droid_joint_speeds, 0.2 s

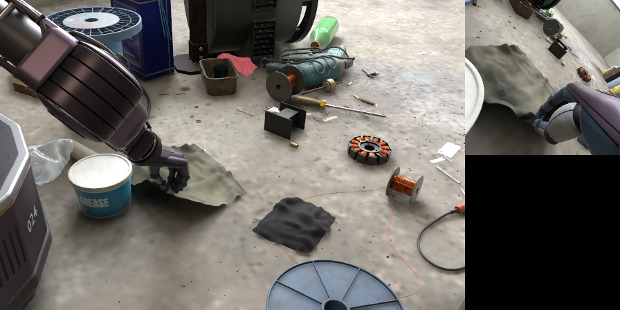R joints -64 47 19 114 0 -43 87, 181 -455 74, 0 0 -100, 66 -75 0, 0, tips 14 39 101, 17 51 106, 4 49 105, -11 45 102, -23 46 91. Torso joints 16. Camera -585 -496 636, 84 -10 -54, -11 -99 2

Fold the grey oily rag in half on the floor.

[0.25, -0.08, 0.53, -0.05, 0.73, -0.55, -0.43, 1.00, 0.000, 0.000, 0.000, 0.000, 0.000, 0.000, 0.000, 0.000, 0.000, 0.000, 0.000, 0.000, 0.000, 0.000, 0.000, 0.004]
